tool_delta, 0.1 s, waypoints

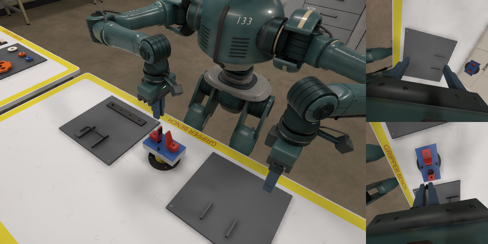R -61 487 557, 0 100 0, -60 0 -80, 9. L 225 458 328, 0 100 -1, -59 -1 -81, 85. Base. Camera 1459, 2 68 73, 100 -3 0

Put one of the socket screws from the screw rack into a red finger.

R553512502500501500491 L500501499500500500500 B500500500
